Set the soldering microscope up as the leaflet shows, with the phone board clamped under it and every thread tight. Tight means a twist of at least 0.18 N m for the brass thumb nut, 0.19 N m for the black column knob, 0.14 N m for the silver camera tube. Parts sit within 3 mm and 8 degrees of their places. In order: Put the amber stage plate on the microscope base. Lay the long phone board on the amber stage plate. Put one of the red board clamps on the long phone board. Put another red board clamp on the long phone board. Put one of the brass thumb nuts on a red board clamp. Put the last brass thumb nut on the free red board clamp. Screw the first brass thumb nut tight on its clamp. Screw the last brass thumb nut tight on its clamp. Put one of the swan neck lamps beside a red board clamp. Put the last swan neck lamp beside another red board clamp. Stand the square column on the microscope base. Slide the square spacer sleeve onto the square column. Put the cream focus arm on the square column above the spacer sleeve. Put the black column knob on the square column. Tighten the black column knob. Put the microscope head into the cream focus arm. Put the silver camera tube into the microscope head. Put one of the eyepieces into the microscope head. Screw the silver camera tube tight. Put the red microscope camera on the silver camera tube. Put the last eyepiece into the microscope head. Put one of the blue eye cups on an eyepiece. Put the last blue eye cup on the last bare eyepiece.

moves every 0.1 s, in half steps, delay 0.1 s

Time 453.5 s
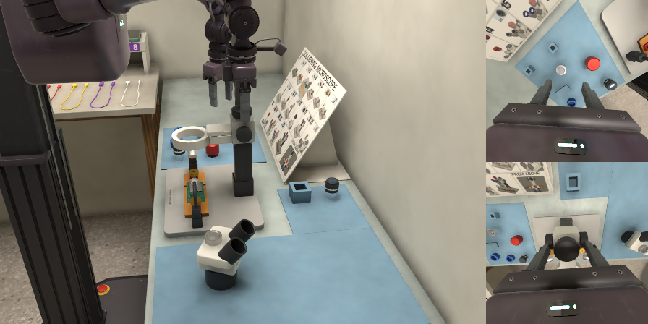C530 R501610491500600499533499406071e504517422 L485632567500600500439500420060e433533609

R498498497502440499500
R499498498500446500500
R499498498500468500500
R499498498
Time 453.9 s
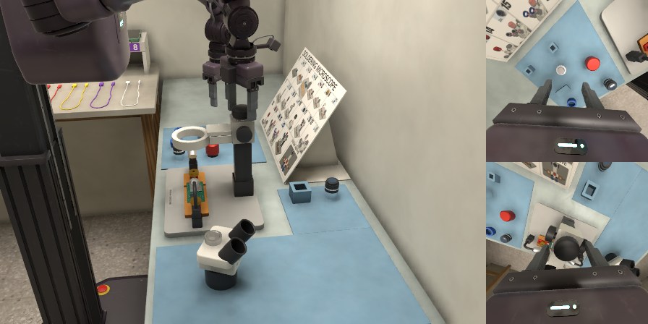C530 R501610491500600499561500421071e504515422 L485632567500600500439500420060e433533609

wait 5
R498500497500500500493
hold
hold
R499498498500500500504
hold
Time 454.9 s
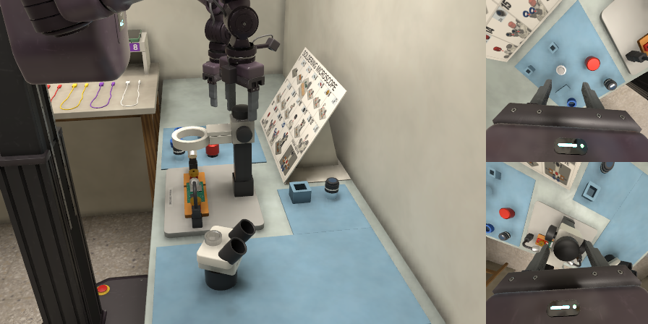C530 R501610491500600499561500421071e504515422 L485632567500600500439500420060e433533609

hold
R498498497500500500504
R498498497500500500504
hold
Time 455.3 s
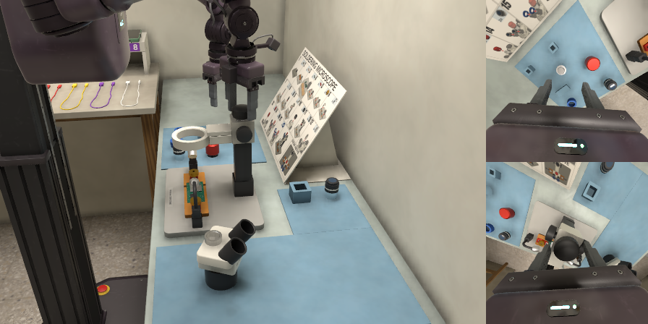C530 R501609491500600499561499421065e504515422 L485632567500600500439500420060e433533609

R499500498
R499500498500500500493
hold
R498498497502500499493
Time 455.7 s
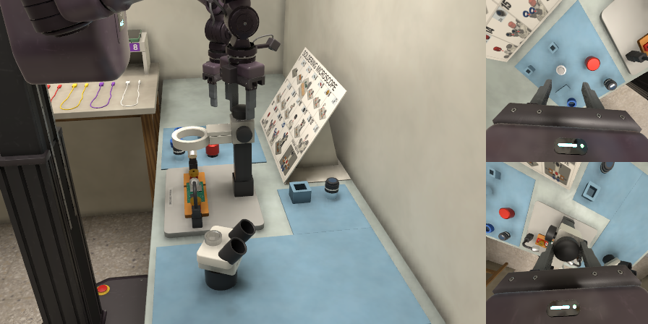C530 R501610491500600499561500421047e504515422 L485632567500600500439500420060e433533609

hold
R498498497500500500493
hold
hold
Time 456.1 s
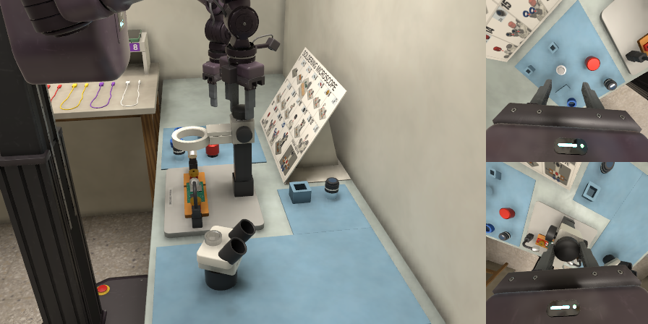C530 R501610491500600500561500421047e504515422 L485632567500600500439500420060e433533609

hold
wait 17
R499498498500508500500
R499498498500536500500
R498498497500564500500
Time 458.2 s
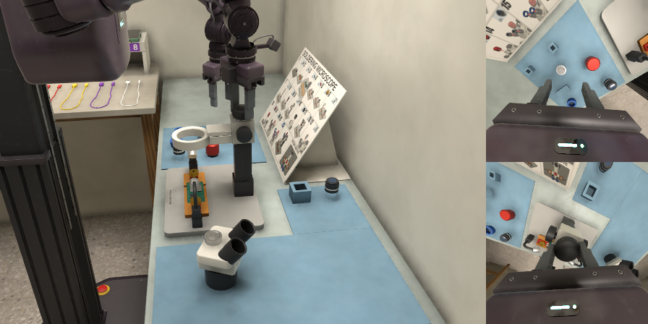C530 R501610491500600500551500414047e504516422 L485632567500600500439500420060e433533609

R498498497500576500500
R498498497500578500500
R498498497500578500500
R498498497499576498500
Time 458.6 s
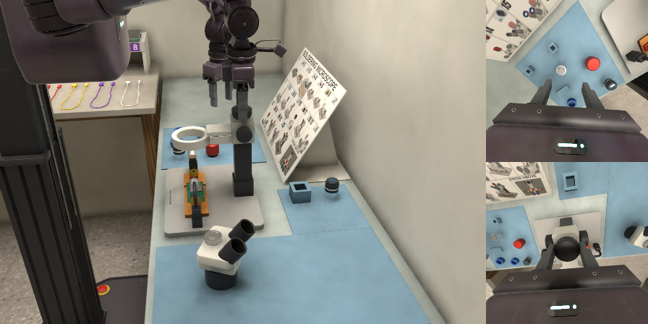C530 R501610491499600500494500400047e505521420 L485632567500600500439500420060e433533609

R498498497499578498500
R498498497500578500500
R498498497500576500500
R498498497498576501500
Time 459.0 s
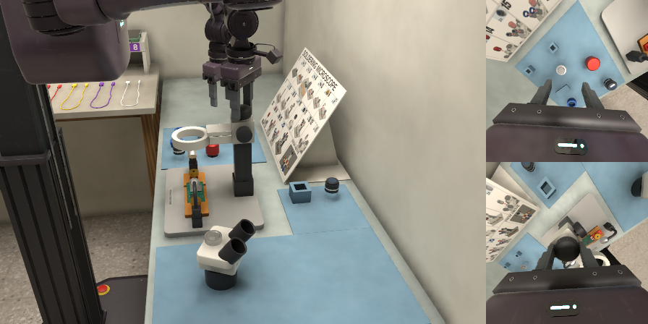C530 R501610491500600500439500421047e505525419 L485632567500600500439500420060e433533609

R499498498498578501500
R496498498500578500500
R496498498500578500500
R498498497500576500500
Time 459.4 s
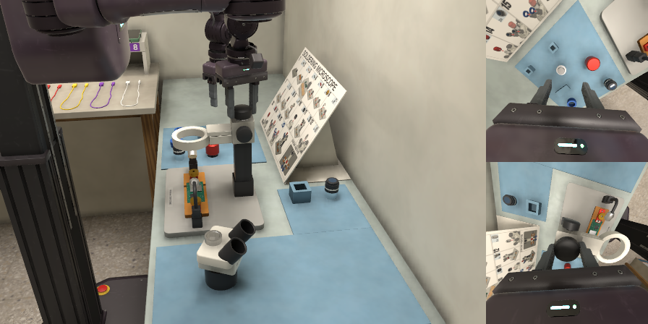C530 R501610491500600501403500477047e505529419 L485632567500600500439500420060e433533609

R498498497500576500500
R499498498500578500500
R499498498500578500500
R498498497500578500500
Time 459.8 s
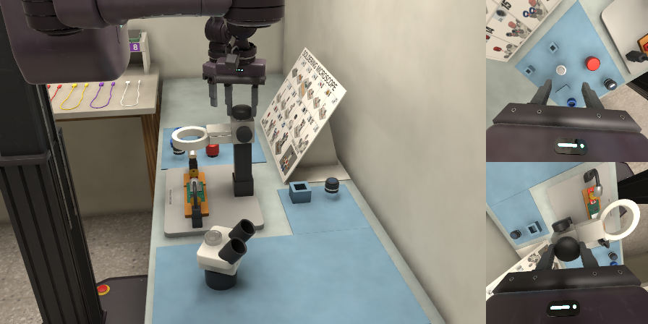C530 R501610491500600501404500528047e505530419 L485632567500600500439500420060e433533609

R498498497500576500500
R499498498500576500500
R499498498500570500500
R498498497500542500500
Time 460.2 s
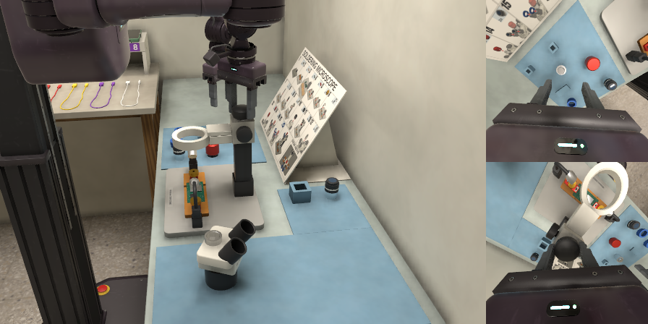C530 R501610491500600501435500576047e505530419 L485632567500600500439500420060e433533609

hold
hold
R498498497500500500524
hold
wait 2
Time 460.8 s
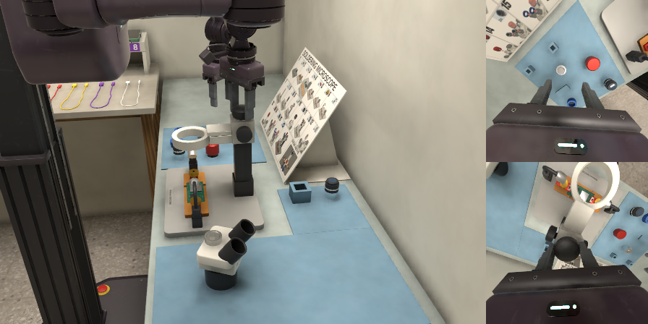C530 R501610491500600501439499579046e505530419 L485632567500600500439500420060e433533609

hold
hold
hold
hold
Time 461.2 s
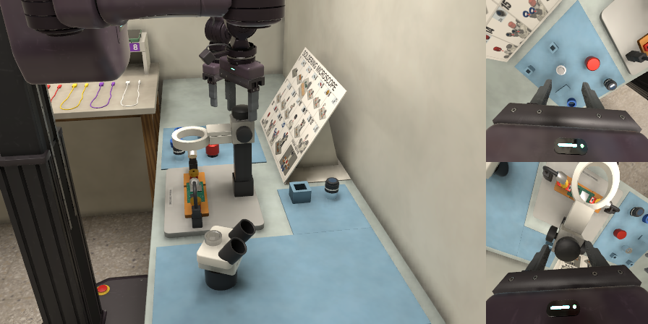C530 R501610491500600501439500579070e505530419 L485632567500600500439500420060e433533609

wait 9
R499500498500494500500
R499500498500472500500
R497498499500450500500
R496498498500442500500
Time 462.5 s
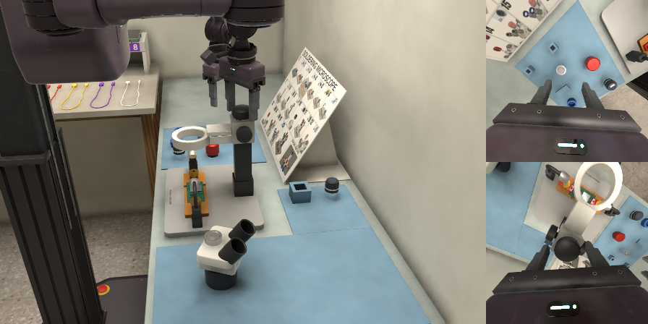C530 R501610491500600501428500569070e505529419 L485632567500600500439500420060e433533609

R498500497500440500500
R499500496502440499500
R499498498502440499500
R499498498500440500500
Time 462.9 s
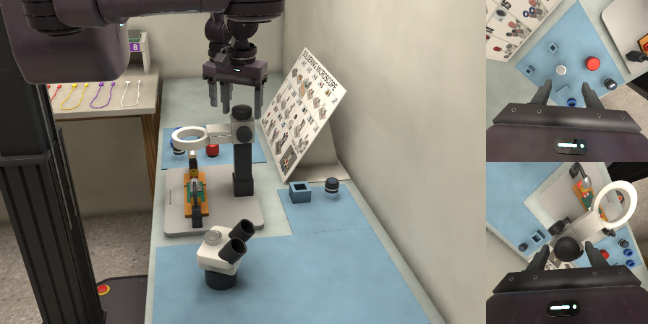C530 R501610491500600501405500530070e505527419 L485632567500600500439500420060e433533609

R499498498500440500500
R496498498500440500500
R498498497500440500500
R498498497500440500500
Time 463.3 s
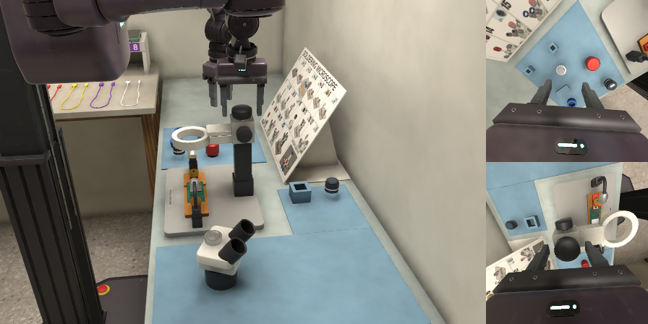C530 R501610491499600501401499483070e505525419 L485632567500600500439500420060e433533609

R496500498500440500500
R497500499500442500500
R499498498500442500500
R498498497500440500500
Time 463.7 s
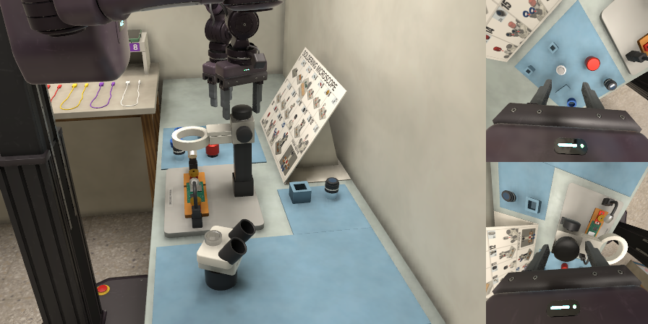C530 R501610491499600500419499441070e505523420 L485632567500600500439500420060e433533609

R498498497502440499500
R499500498502440499500
R498500497500440500500
R498498497500440500500
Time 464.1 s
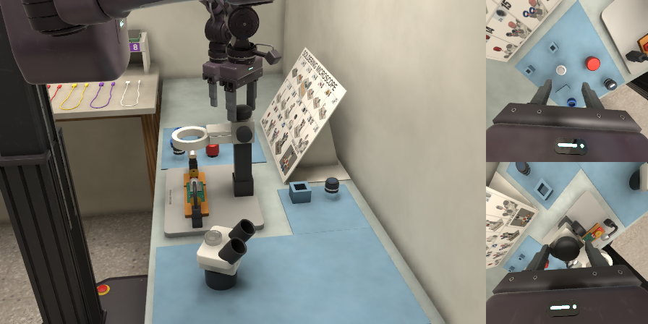C530 R501610491499600500455499411070e505521421 L485632567500600500439500420060e433533609

R499498498500440500500
R499498498500440500500
R498498497500442500500
R498498497502442499500
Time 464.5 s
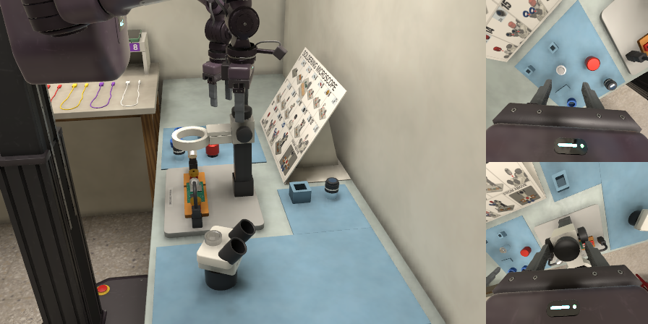C530 R501610491499600499505499400070e504519421 L485632567500600500439500420060e433533609

R498500497502440499500
R499500498500440500500
R499498498500440500500
R499498498500446500500
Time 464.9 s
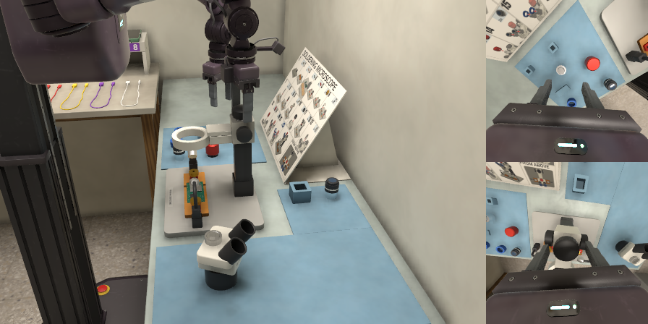C530 R501610491500600499549499413070e504516422 L485632567500600500439500420060e433533609

R497500499500468500500
hold
R498498497
hold
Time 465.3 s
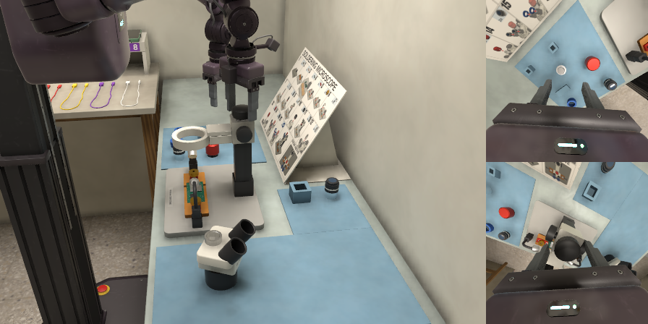C530 R501610491500600499561499421070e504516422 L485632567500600500439500420060e433533609

hold
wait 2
R499498498500500500493
hold
hold
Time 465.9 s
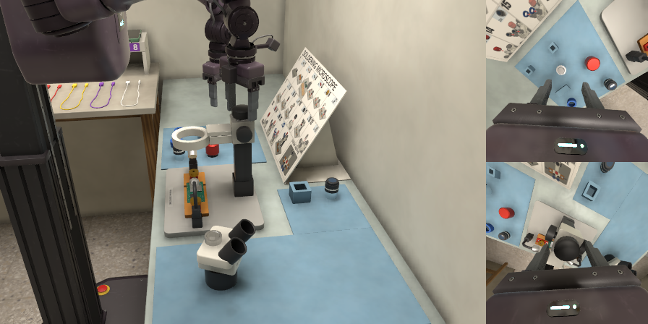C530 R501610491500600499561499421063e504516422 L485632567500600500439500420060e433533609

R498500497500500500493
hold
R498500497502500499493
hold
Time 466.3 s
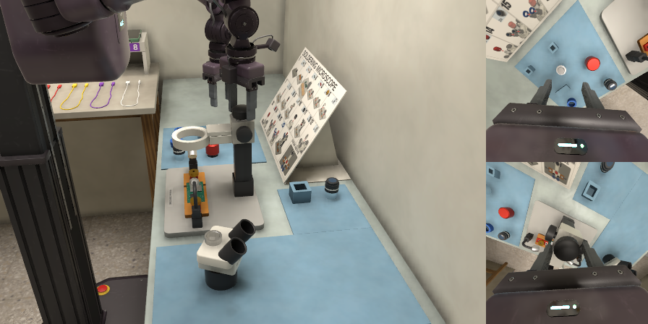C530 R501610491500600499561499421052e504516422 L485632567500600500439500420060e433533609

R499498498500500500493
hold
R498498497500500500493
R498498497
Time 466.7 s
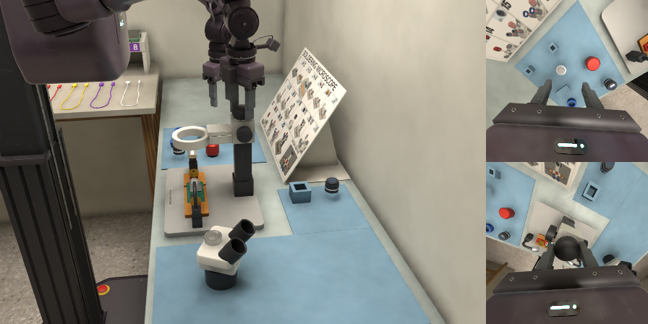C530 R501610491500600499561500421047e504516422 L485632567500600500439500420060e433533609

hold
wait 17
R498498497500508500500
R498498497500536500500
R499498498500564500500
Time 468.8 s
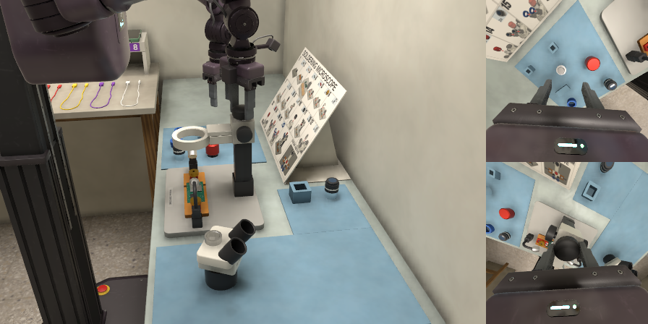C530 R501610491500600499556500417047e504517421 L485632567500600500439500420060e433533609

R499498498500576500500
R498498497500578500500
R498498497499578498500
R498498497499578498500
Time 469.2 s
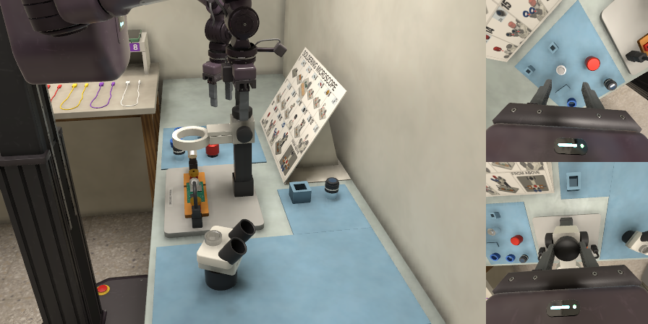C530 R501610491499600500494500400047e505521420 L485632567500600500439500420060e433533609

R498498497500578500500
R498498497500576500500
R498498497498576501500
R498498497498578501500
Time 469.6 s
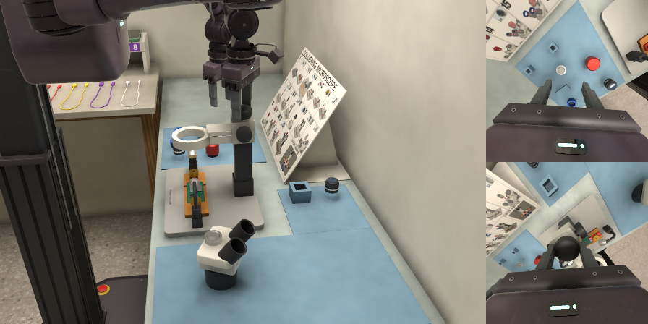C530 R501610491499600500445500416047e505525420 L485632567500600500439500420060e433533609

R498498497500578500500
R498498497500576500500
R499498498498576501500
R499498498498578501500
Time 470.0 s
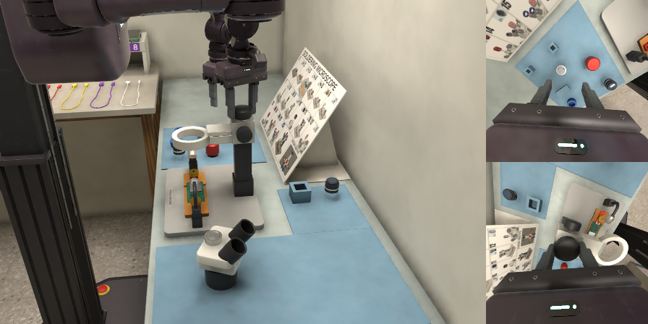C530 R501610491499600501408500462047e505529419 L485632567500600500439500420060e433533609

R498498497500578500500
R498498497500578500500
R499498498500576500500
R499498498500576500500
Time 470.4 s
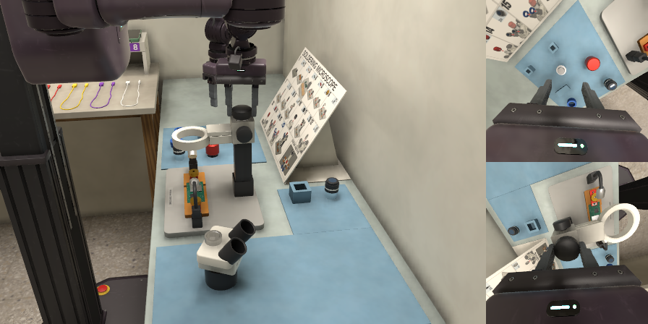C530 R501610491500600501402500521047e505530419 L485632567500600500439500420060e433533609

R499498498500578500500
R499498498500578500500
R499498498500570500500
R498498497500540500500
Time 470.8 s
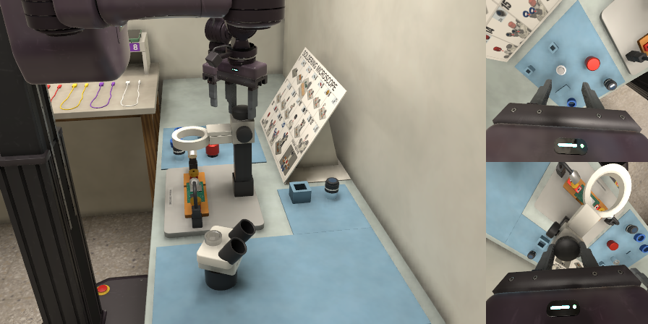C530 R502610491500600501435499576047e505530419 L485632567500600500439500420060e433533609

R496498498500512500500
hold
hold
R498498497500500500524
hold
